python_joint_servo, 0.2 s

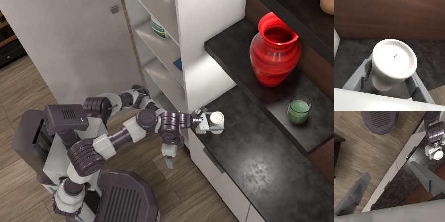R joints 161 -9 -137 80 -36 78 -172, 445 32 522, 0 0 -100, 0 100 0, 104. L joints 13 43 -30 119 38 -71 27, 582 377 158, 81 35 -47, 39 -92 0, 64. Torso joints 580. Camera 685 -598 2037, -17 46 -87, 98 19 -9
right.servo_j([2.808, -0.150, -2.390, 1.398, -0.620, 1.360, -2.996])
right.gripper.move(0.104)
left.servo_j([0.223, 0.745, -0.529, 2.076, 0.658, -1.243, 0.472])
left.gripper.move(0.064)
torso.move(0.580)

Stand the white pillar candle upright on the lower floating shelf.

right.servo_j([2.809, -0.149, -2.389, 1.399, -0.620, 1.360, -2.996])
left.servo_j([0.225, 0.747, -0.531, 2.081, 0.663, -1.246, 0.469])
left.gripper.move(0.055)
